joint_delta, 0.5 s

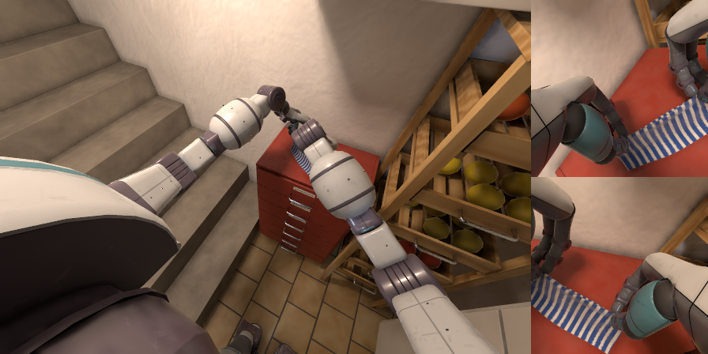R joints 47 3 -53 90 -5 -101 80, 693 110 205, 8 5 -100, 85 -52 4, 0, tips 22 51 153, 30 68 152, 7 60 147. L joints 46 33 -30 80 61 -67 -19, 781 236 205, -2 -9 -100, -79 61 -4, 0, tips 23 -48 153, 30 -66 152, 7 -60 147. Torso joints 568. Camera 94 36 812, 55 29 -78, 47 -88 0

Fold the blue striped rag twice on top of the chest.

R519473532514547438483500t502512496i499490495m499498499 L535522490522504415539500t501491497i500509496m500502499
